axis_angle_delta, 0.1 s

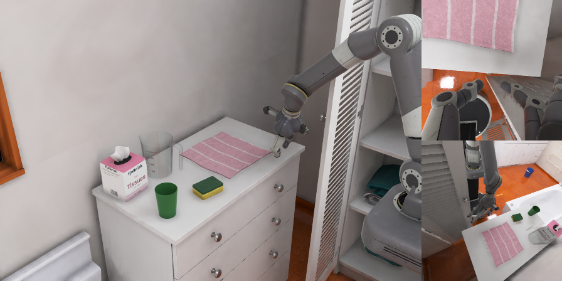R 598 -109 912, 24 -16 -96, 5 -98 18, 35, tips 0 -30 175, 30 125 157, 0 29 178, -30 125 157. Camera -212 1216 1816, 57 -65 -49, -76 -66 -1

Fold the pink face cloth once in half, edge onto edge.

position: 1.9 -1.0 0.1; rotation: 0.06 -0.34 -0.94 8.5; gripper: 3.6; thumb: 0.0 0.0 0.0; index: 0.0 0.0 0.0; middle: 0.0 0.0 0.0; ring: 0.0 0.0 0.0
